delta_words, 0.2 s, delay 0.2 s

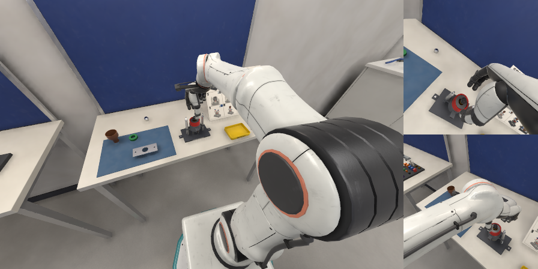R -41 424 587, 0 100 0, -35 0 94, 73, tips 21 19 177, 34 114 178, 9 114 178, -14 57 94, -30 56 85. Camera 592, 0 72 70, 100 0 0

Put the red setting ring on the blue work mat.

R down 7 away 1 tipaway 0 open 1t500500500i500500500m500500500r500500500l500500499
